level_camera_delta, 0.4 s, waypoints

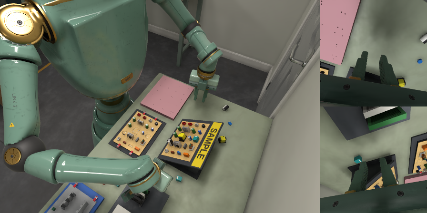R 8 699 265, 23 91 34, -81 -1 58, 26. L 180 704 604, -4 99 -14, 95 -1 -32, 25. Base. Camera 1585, 1 79 62, 100 -1 0

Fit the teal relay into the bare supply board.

R560535495499470499501 L578516503510534495504 B500500500
